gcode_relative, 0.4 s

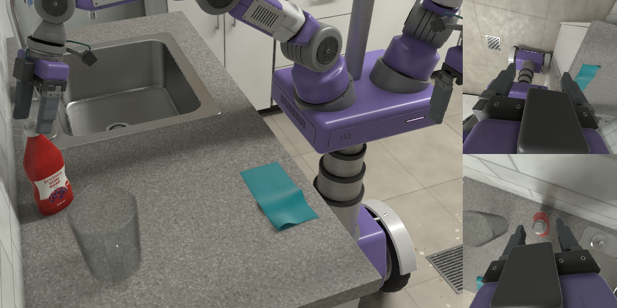R 132 -817 220, 22 -39 -89, -87 -49 0, 64. L 422 -80 246, 0 0 -100, 0 -100 0, 94. Camera 990 -741 764, -73 27 -63, 36 93 -1

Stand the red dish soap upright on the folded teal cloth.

T1 G91 G1 X4.4 Y-7.0 Z-15.9
